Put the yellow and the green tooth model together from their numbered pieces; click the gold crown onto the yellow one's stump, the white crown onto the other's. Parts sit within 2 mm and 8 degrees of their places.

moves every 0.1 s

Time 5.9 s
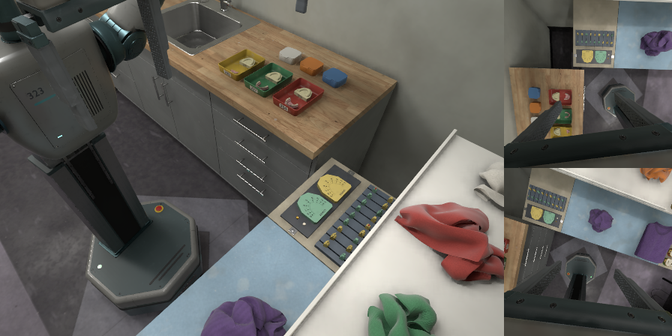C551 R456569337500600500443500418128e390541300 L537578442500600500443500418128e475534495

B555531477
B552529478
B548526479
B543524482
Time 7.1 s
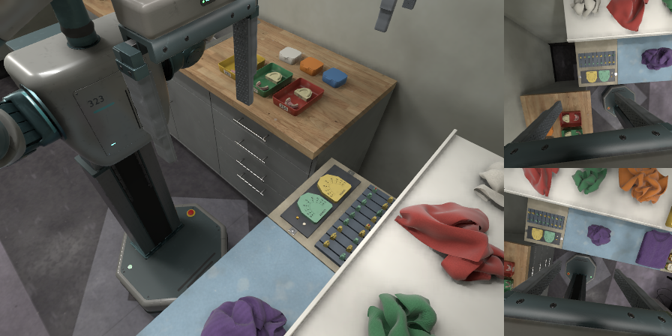C551 R486569322500600500435500424128e417541291 L578577417500600500435500424128e522534478

hold
hold
hold
hold
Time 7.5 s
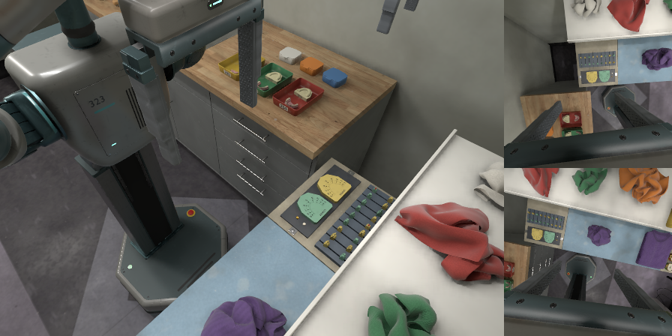C551 R487569322499600500435500424128e418541292 L579578417500600500435500424128e522534477

hold
R497499500
L498499502
L499501506500498500500
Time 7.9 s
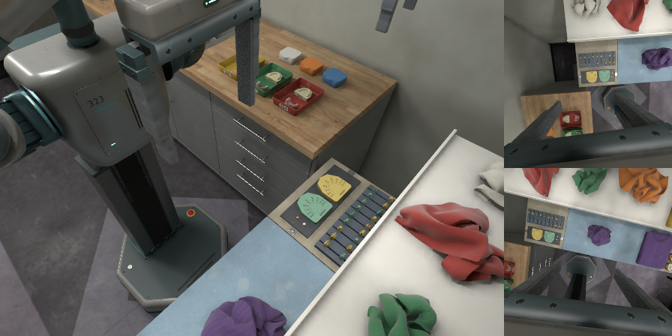C551 R486569322500600500435500424128e418541292 L578578417500600500435500424128e522534477

L498503513501496499500
L497504522501493499500
L494506531502491499500
L492508538502489499500
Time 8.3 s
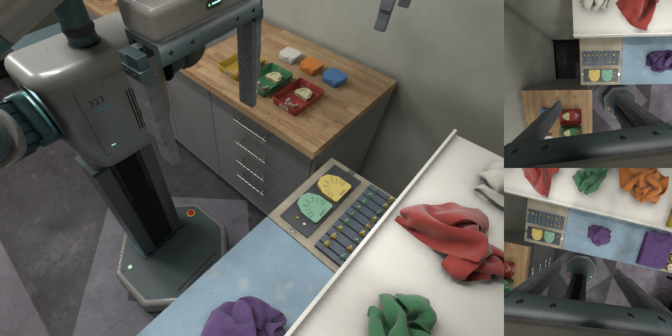C551 R487569322500600500435500424128e418541292 L578580424501600501440501420128e521535482

L491512544503488499500e489506533
L490517549503486499500e487508538
L488523552503485499500e486512542
L484528554503484499500e486517546
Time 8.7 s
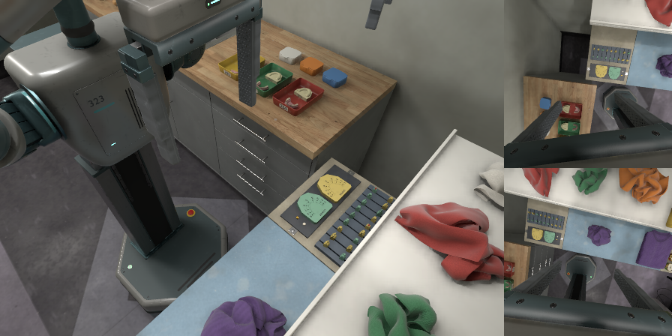C551 R487569322500600500435500424128e418541292 L576585439502600504453504412128e517537494

L481534554502484500500e486522548
L478539551502484500500
L475544547501484501500
L473548540501485501500
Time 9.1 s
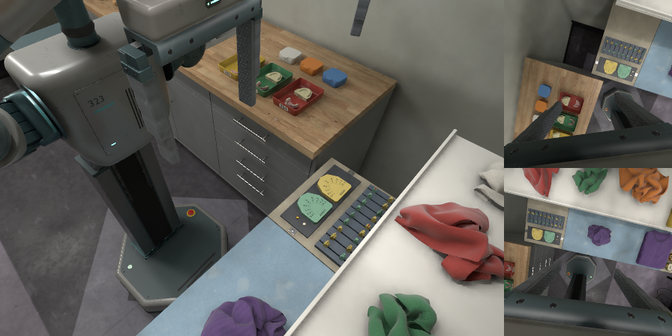C551 R487569322500600500435500424128e418541292 L570597455501600506469506405128e512545510

L471551533500486502500
L470553525500488502500
L469554518500490502500
L468553510500492501500e498544531
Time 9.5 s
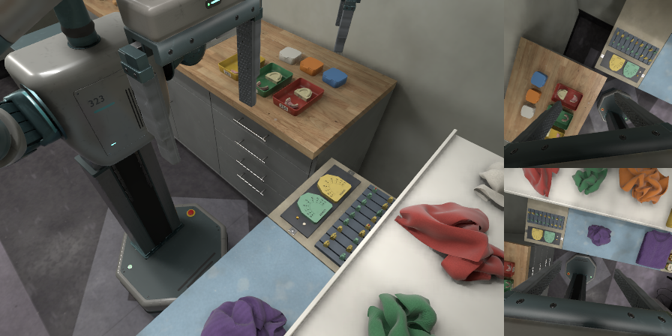C551 R487569322500600500435500424128e418541292 L562614463499600505481505402128e510558524

L468551502499494501500e501544526
L468548496498495500500e504545521
L469544491498496500500e505542517
L470540488498497500500e507539512
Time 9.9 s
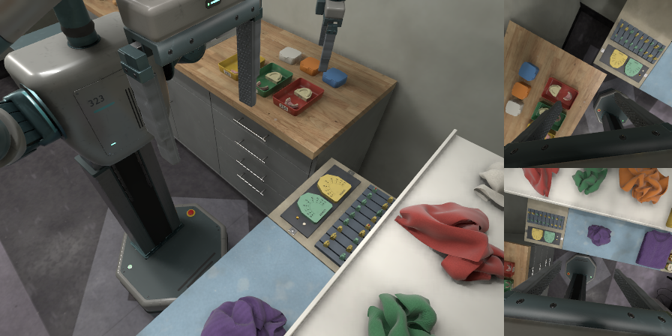C551 R487569322500600500435500424128e418541291 L553629462499600503487503401128e510571532

L473535486498499500500e508536509
L475529485498500500500e509531505
L478524486498500499500e509529503
L481518488498500499500e508524501
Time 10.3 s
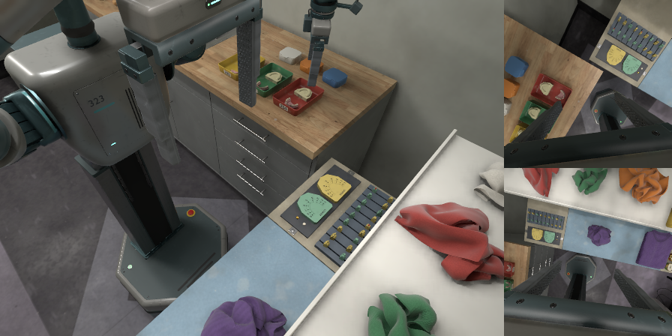C551 R487569322500600500435500424128e418541291 L546638459499600502488502401128e512581534

L485514490e507519501
L489509493e506514500
hold
L495502498
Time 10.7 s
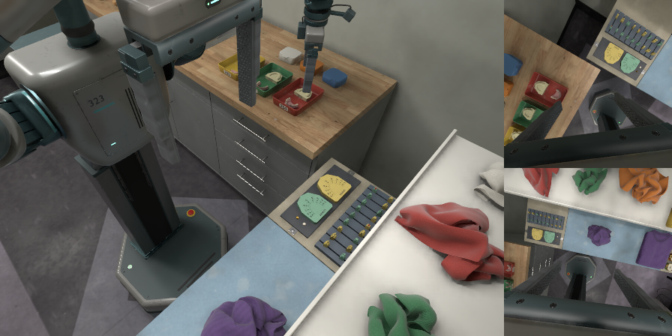C551 R487569322500600500435500424128e418541291 L543642456500600500488500401128e513586535

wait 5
L498498500
L497498500
hold
hold
hold
hold
L499500500499500500500
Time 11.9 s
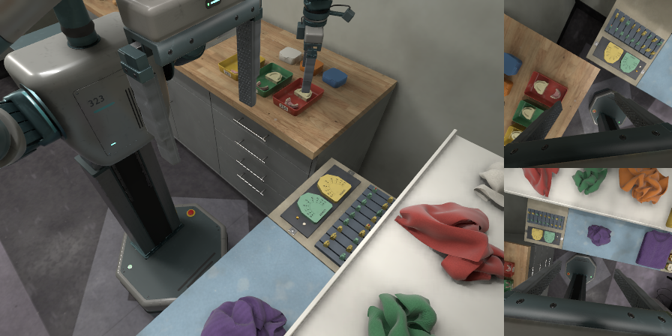C551 R487569322500600500435500424128e418541291 L542642456500600500488500401128e513586535

L501503498499498500500e504507499
L503508495498496501500e507514499
L506514491497494502500e513524496
L510521487496492503500e517530493
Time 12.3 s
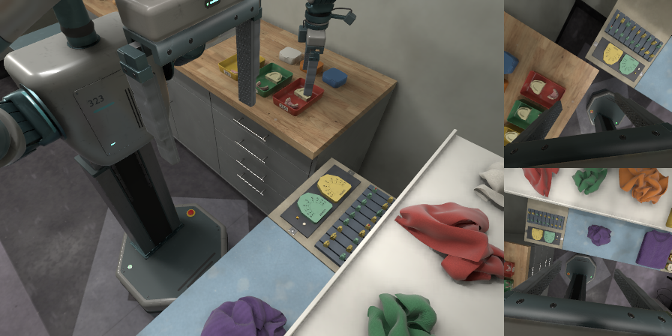C551 R487569322500600500435500424128e418541291 L544644454498600498492498400128e514588534

L513527483495490504500e520537491
L514533477495489504500e524542487
L515537471495488505500
L515541464496487505500
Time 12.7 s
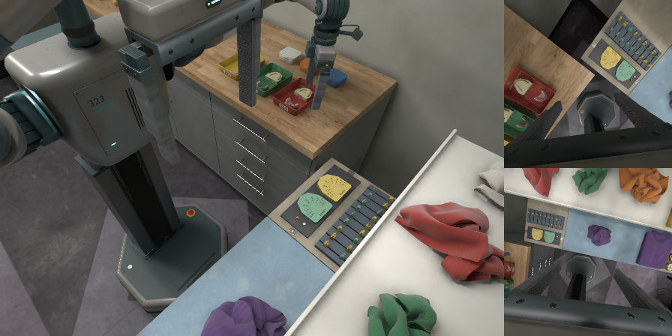C551 R487569322500600500435500424128e418541292 L548653449494600493502493400128e520600531

L515544458497486505500e535551469
L514546451498487505500e537550462
L513546445499487504500e537546456
L511545439500488503500e538543449
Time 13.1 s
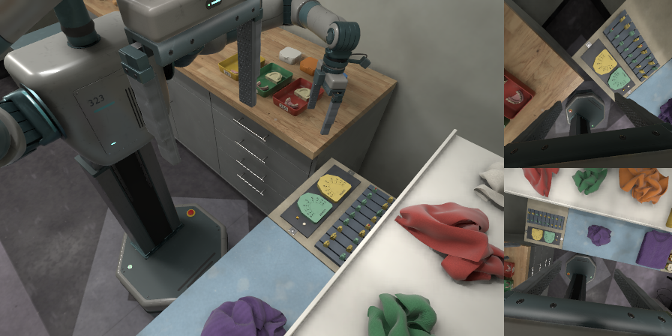C551 R487569322500600500435500424128e418541291 L553669433489599489518491402128e531615521

L509542435501489502500e538537443
L507539434503491501500e537532438
L505536434504492500500e535524435
L503532435505493498500e532517435
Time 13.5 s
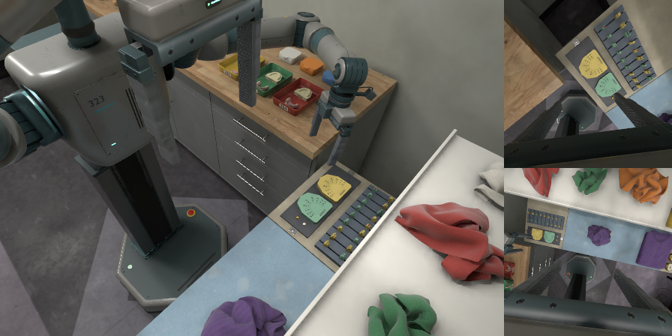C551 R487569322500600500435500424128e418541292 L555680415488599491527494404128e542626503

L502527438505494496500e528512436
L501522443505494495500e524507439
L500518448505495494500e520504443
L501514455504496493500e516501449
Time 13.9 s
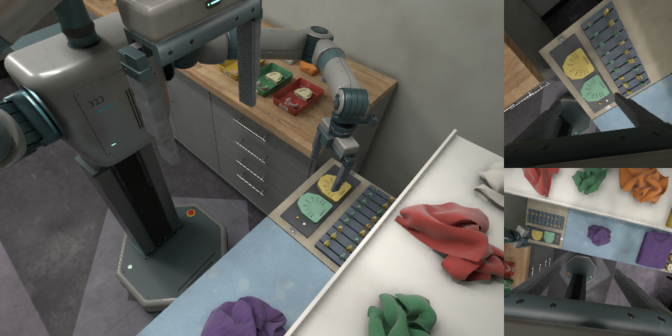C551 R487569322500600500435500424128e418541292 L556689395493600497534499406128e550629484

L500510461503497493500e513498455
L500507469503498494500e510497463
L500504476502499495500e507498472
L500502485e504499480
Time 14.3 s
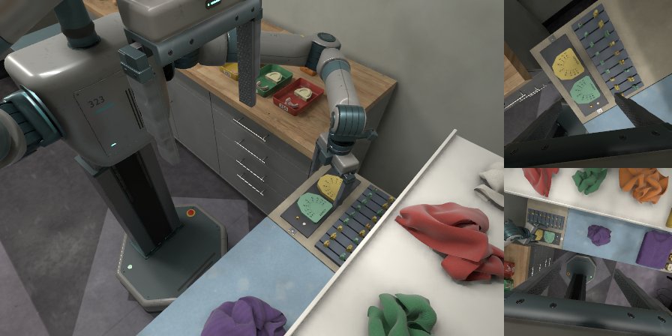C551 R487569322500600500435500424128e418541292 L556692386499600500536500407128e553628472

L500501491501499498500e503498488
L499500496e502498493
Le501500496
hold
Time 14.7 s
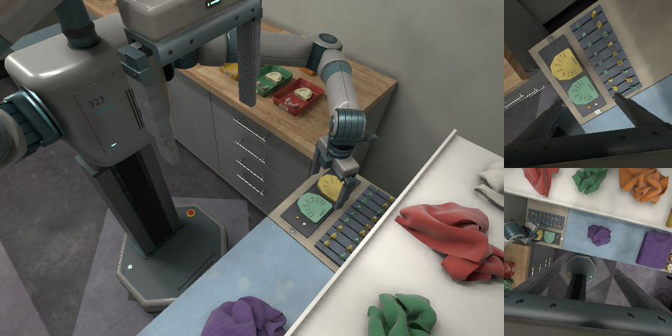C551 R487569322500600500435500424128e418541292 L556692384500600500537500407128e554627469

L498498500
hold
L499500499500500500460
L502511489500495500460
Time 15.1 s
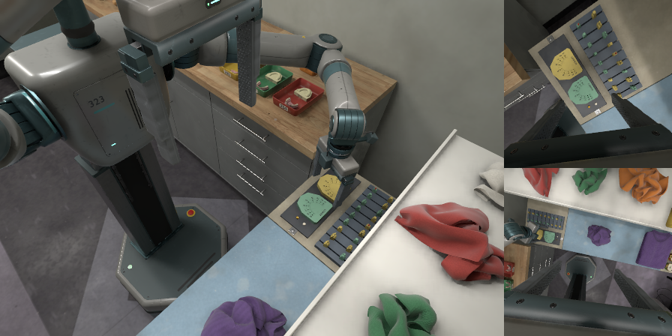C551 R487569322500600500435500424128e418541292 L556692384500600500537500407098e554627469

L507524476500489500460
L513536457500479500460
L519541443500472499460
L519540440500471499480
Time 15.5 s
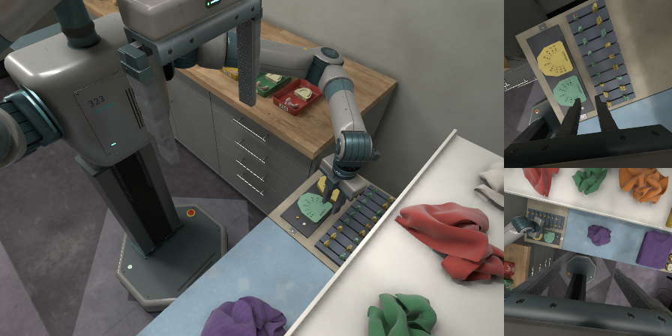C551 R487569322500600500435500424128e418541292 L561702372499600501555501417028e554633459

L516538446500474499500
L510536463499482499500
L505534479
L501526492
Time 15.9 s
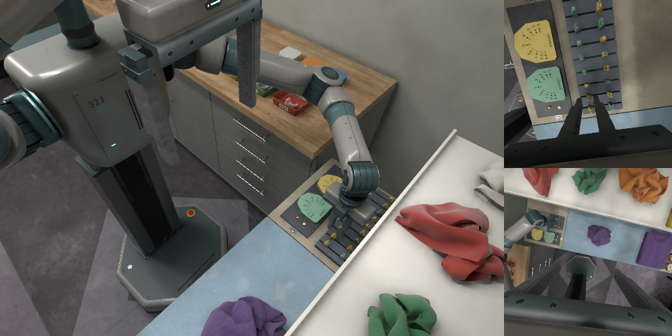C551 R487569322500600500435500424128e418541292 L564713361499600501570501428028e552640445

hold
hold
hold
hold
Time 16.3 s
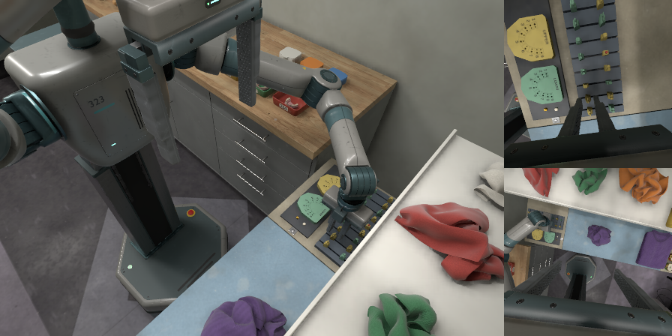C551 R487569322500600500435500424128e418541292 L564717360500600500571500429028e551642444

hold
L499505500e500500495
L499511500
L499517500
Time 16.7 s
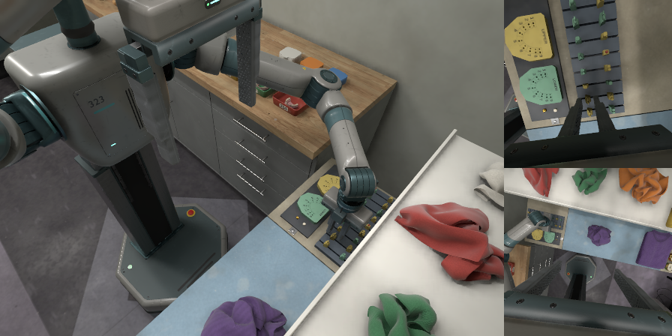C551 R487569322500600500435500424128e418541292 L564719360500600500571500429028e551642444

L499518500500500500496
L499514500
L499508500
hold
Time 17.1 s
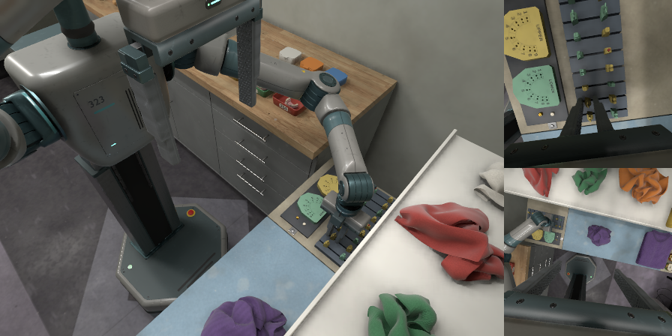C551 R487569322500600500435500424128e418541292 L564723360499600500571500429024e551644443

hold
hold
L499499500500500499496
hold
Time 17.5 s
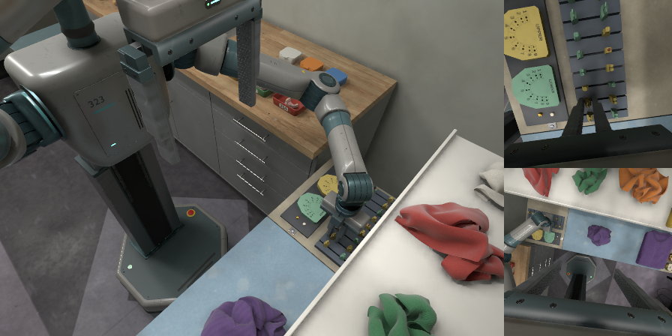C551 R487569322500600500435500424128e418541292 L564723360500600500571500429020e550644443

L499499500500500500494
L498499500
L498499500500500500495
hold
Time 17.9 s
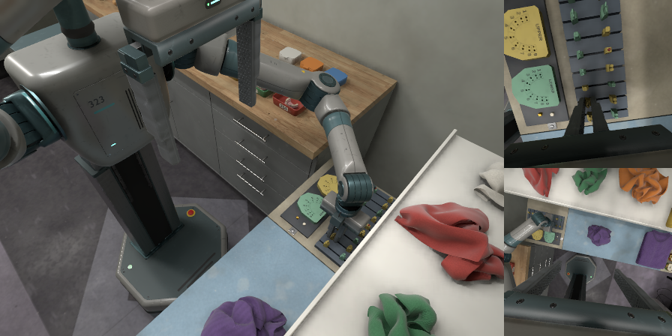C551 R487569322500600500435500424128e418541292 L564724360500600500571500429014e550644443

L499499500500500500495
L499499500
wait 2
L499493500
L499486500
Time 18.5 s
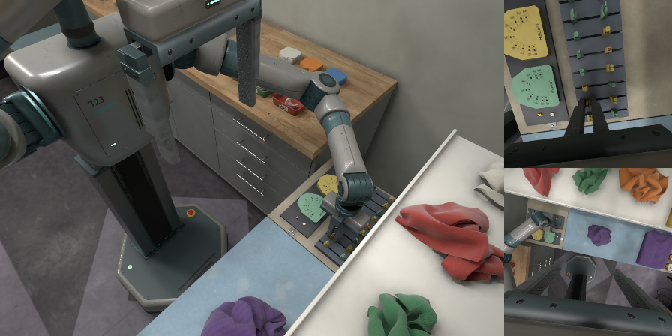C551 R487569322500600500435500424128e418541292 L564723360499600500571500429014e550644443

L499476502
L499469507
L501469521
L502473538
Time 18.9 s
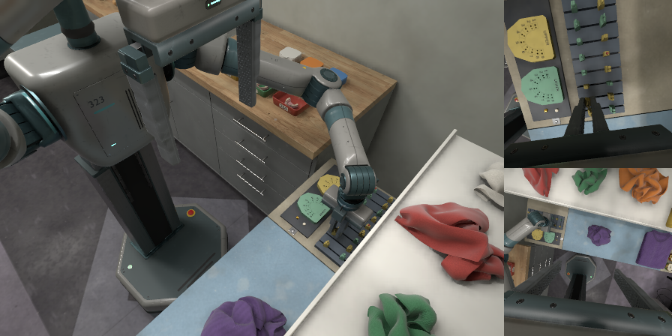C551 R487569322500600500435500424128e418541292 L564716361500600500571500429014e552641446

L504483557e503486552
L506490573e499486566
L506495584e494487576
L506497589e489486579
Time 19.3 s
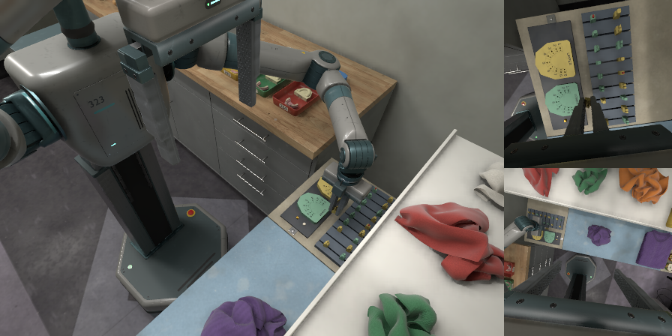C551 R487569322500600500435500424128e418541292 L567712381500600500571500429014e552637465

L506498587e486484575
L505498580
L503502565501500500500
L501506548
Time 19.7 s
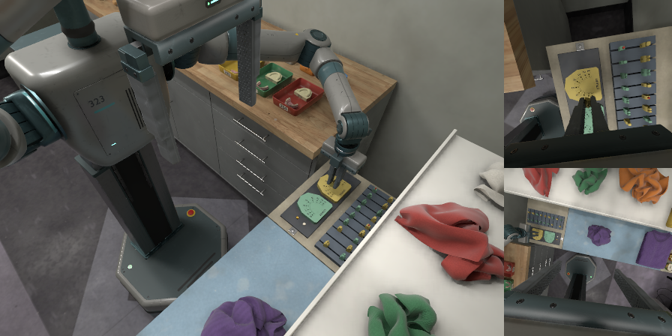C551 R487569322500600500435500424128e418541292 L569712406500600499571500429014e548632488

L500511529
L499516514
L499516505
L499514501
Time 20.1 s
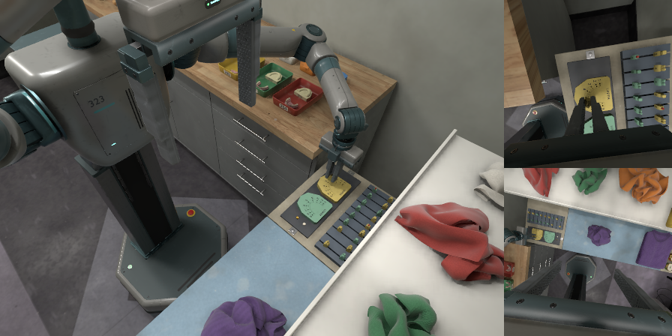C551 R487569322500600500435500424128e418541292 L569716413500600500571500429014e546632493

hold
hold
L499500500
hold
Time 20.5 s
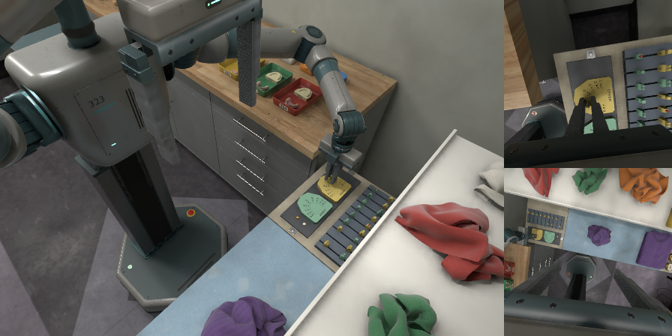C551 R487569322500600500435500424128e418541292 L569718413500600500571500429014e546633493

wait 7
L499499500
hold
L499500500
L499502500
L499504500
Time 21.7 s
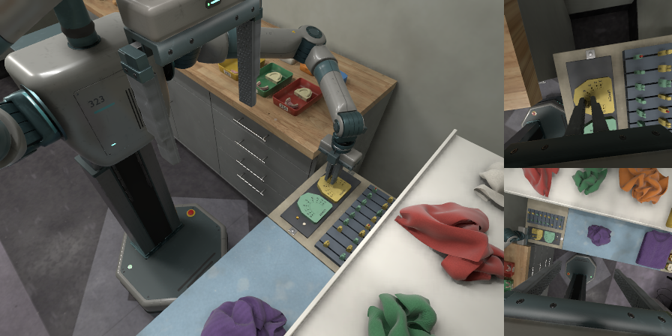C551 R487569322500600500435500424128e418541292 L570719413500600500571500429014e546633493

L499505500
L498506500
L498507500
L499508500
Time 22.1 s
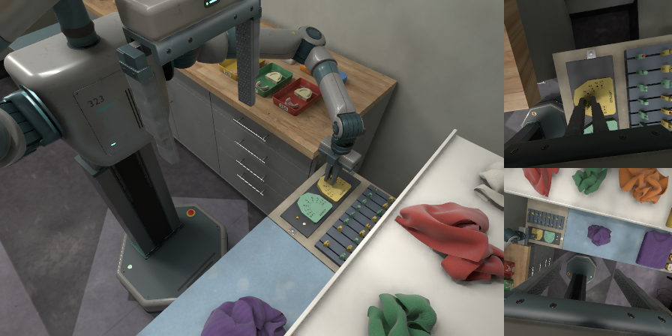C551 R487569322500600500435500424128e418541292 L569721413500600500571500429014e545634492

L499507499
hold
hold
hold
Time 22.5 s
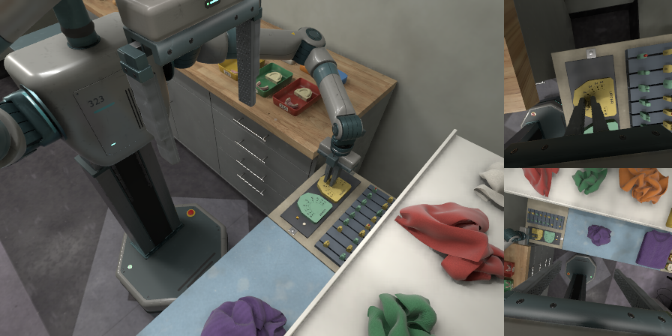C551 R487569322500600500435500424128e418541292 L569722413500600500571500429014e545634492

hold
hold
L499499500
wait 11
L499499500500500500515
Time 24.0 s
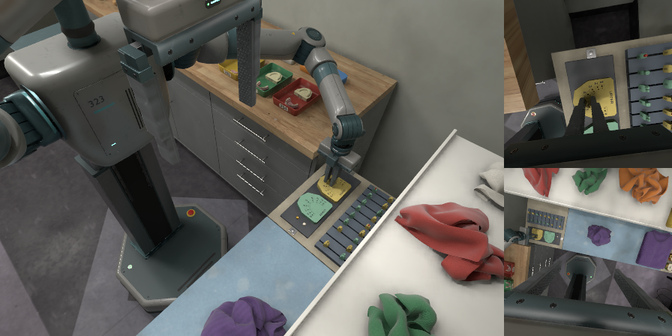C551 R487569322500600500435500424128e418541292 L569722413500600500571500429014e545634492

L499499500500500500514
hold
hold
L498498500
L498494500
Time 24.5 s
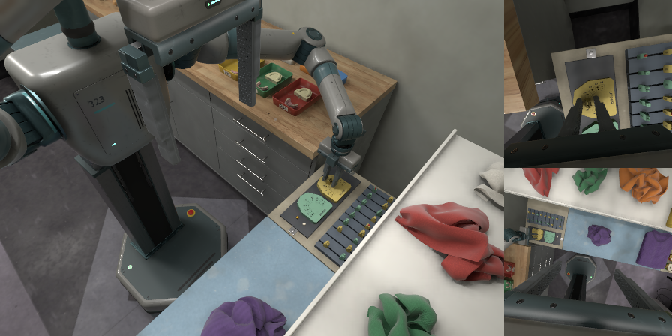C551 R487569322500600500435500424128e418541292 L569722413500600500571500429028e545634492

L499489499
L499481497
L498476494
L496478484
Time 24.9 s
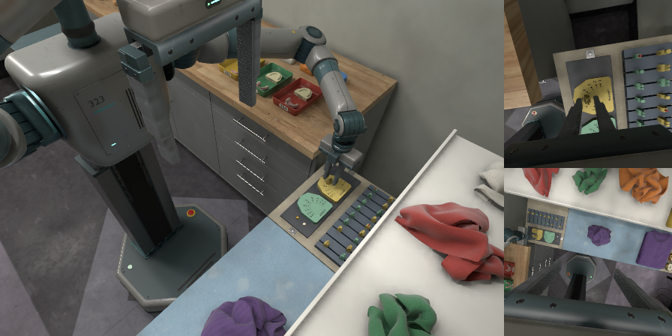C551 R487569322500600500435500424128e418541292 L569717412500600500571500429028e546633492

L494483471
L491490454
L490495440
L488498428
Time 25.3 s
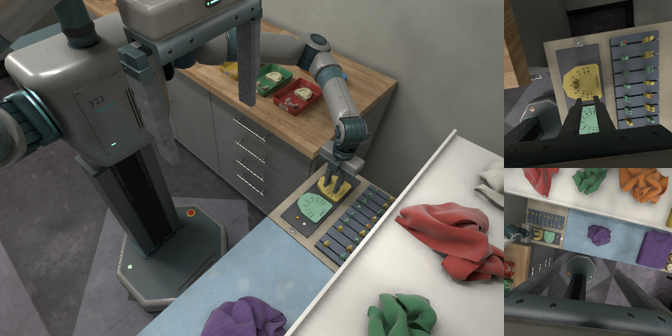C551 R487569322500600500435500424128e418541292 L567714402499600500571500429028e549635484

L487498420e514514426
L486499416
L485500417
L485500421
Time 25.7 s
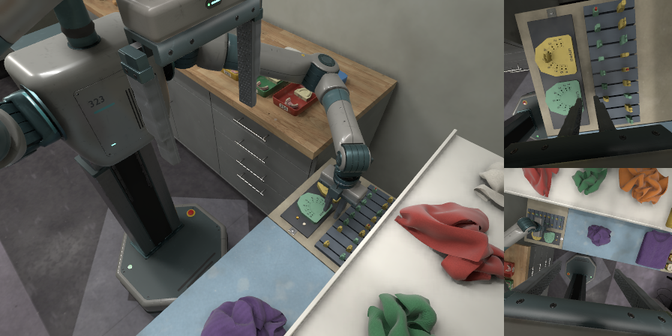C551 R487569322500600500435500424128e418541292 L564714377499600500571501429028e552639461

L486499429
L489500443
L492502458
L494505475
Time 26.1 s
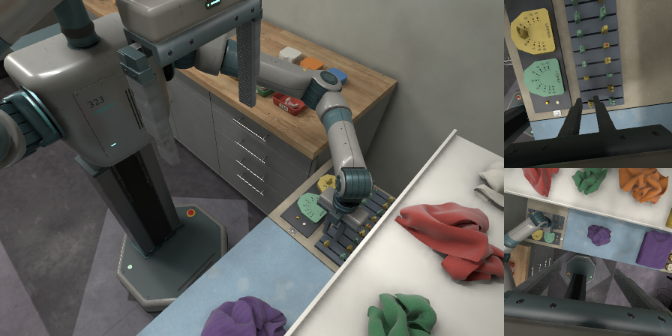C551 R487569322500600500435500424128e418541292 L560715357499600501571501429028e551642442

L496506488
L498505496
hold
hold
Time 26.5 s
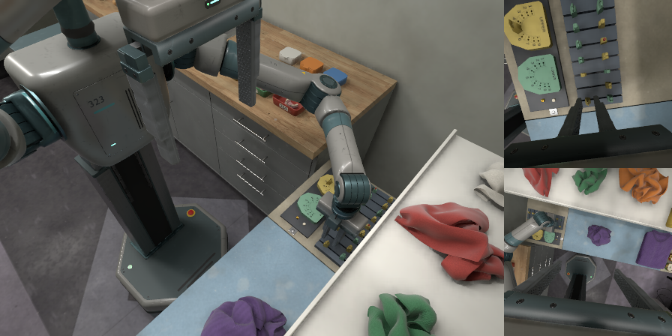C551 R487569322500600500435500424128e418541292 L559717355500600500571501429028e550643439

hold
hold
L499505501e500500498
L498512501
L499517501
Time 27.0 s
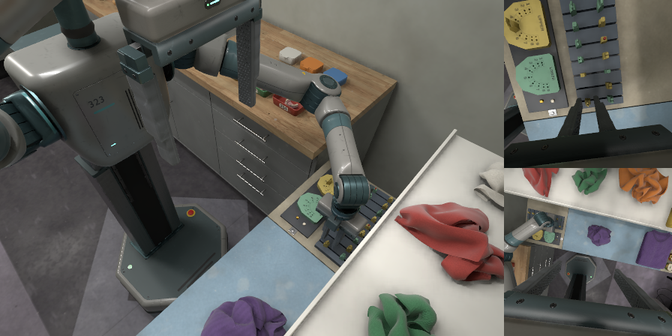C551 R487569322500600500435500424128e418541292 L559719355500600500571500429028e550643439

L498518501500499500496
L499514500
L499508500
L499503500500500499506
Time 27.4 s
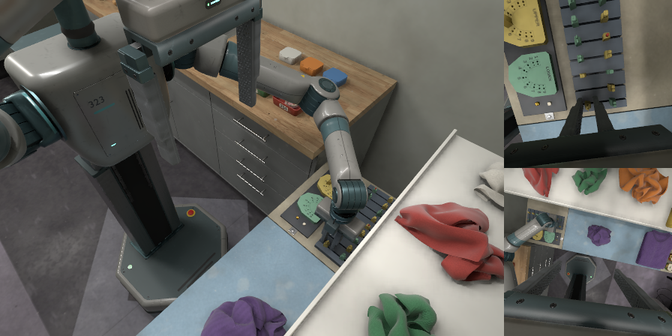C551 R487569322500600500435500424128e418541292 L559723355500600500571500430024e550646439

L499501501500500499515
hold
L499499501500500500494
hold
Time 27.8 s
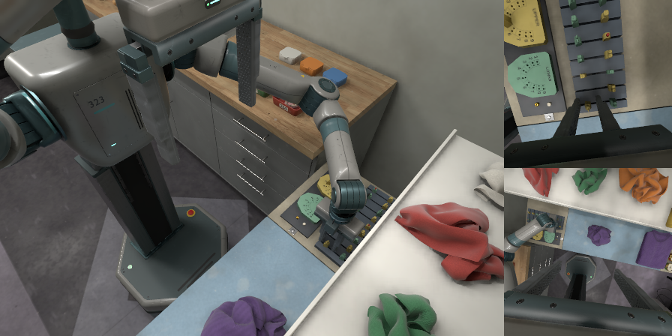C551 R487569322500600500435500424128e418541292 L559724355500600500571500430034e550646439

hold
L498499500500500500494
hold
L498499500500500500494
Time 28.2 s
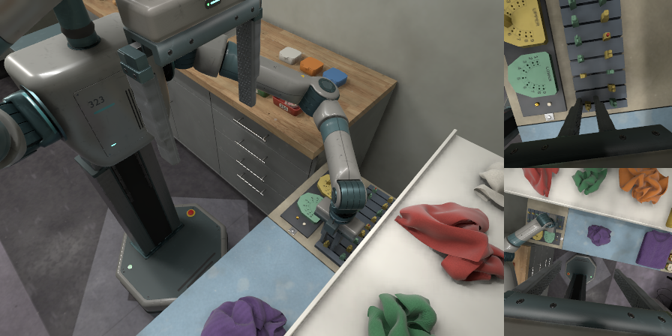C551 R487569322500600500435500424128e418541292 L559724355500600500571500430022e550646439

hold
hold
L499499500500500500494
hold
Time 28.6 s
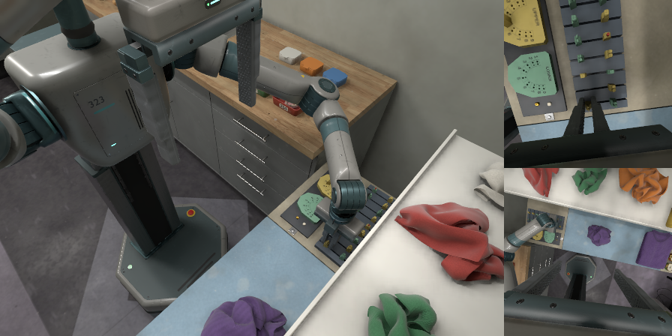C551 R487569322500600500435500424128e418541292 L559724355500600500571500430016e549646439

L499499500500500500494
hold
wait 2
L499492500500500500495
L499486501
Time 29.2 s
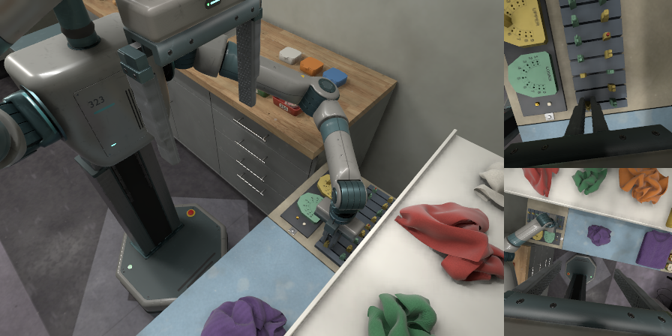C551 R487569322500600500435500424128e418541292 L559724355500600500571500430014e549646439

L500476502500501500500
L501470506500502500500
L503468517500506500500
L506472531500510500500
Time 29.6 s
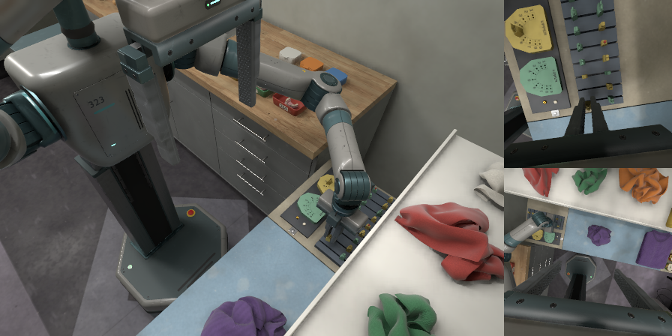C551 R487569322500600500435500424128e418541292 L560715357500600500569500427014e551642441

L511481549500516500500e506485545
L515489563500521500500e504484558
L519495576500525500500
L521497584500527500500
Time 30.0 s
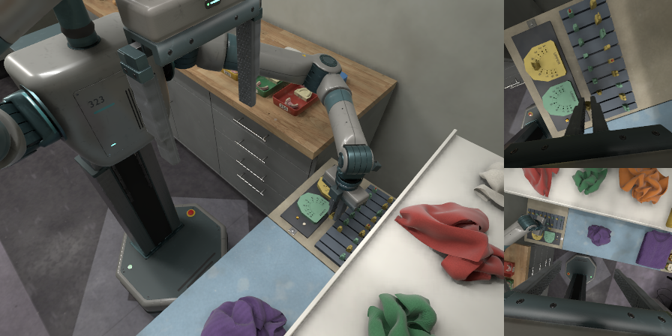C551 R487569322500600500435500424128e418541292 L565711376500600500551499414014e553638457

L520499588501528500500
L520499587501528500500
L518499581501527500500
L516499572500524500500
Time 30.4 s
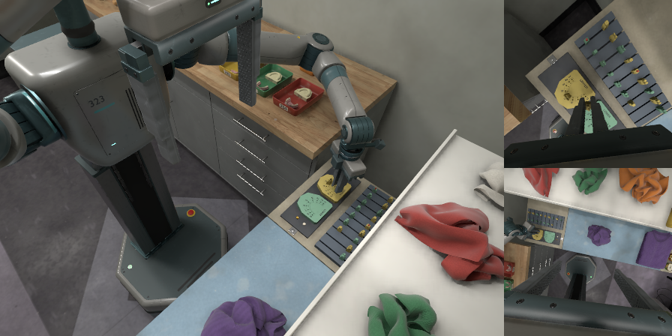C551 R487569322500600500435500424128e418541292 L571712399500600500528500404014e550633481

L512502557500519500500
L508506541501514500500
L505511524
L502515512e499501502
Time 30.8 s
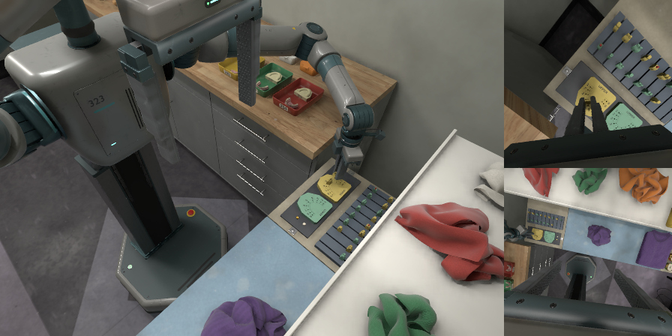C551 R487569322500600500435500424128e418541292 L575714414500600500510500400014e546630493

L500516505
L499513502
L499509500
L499504500
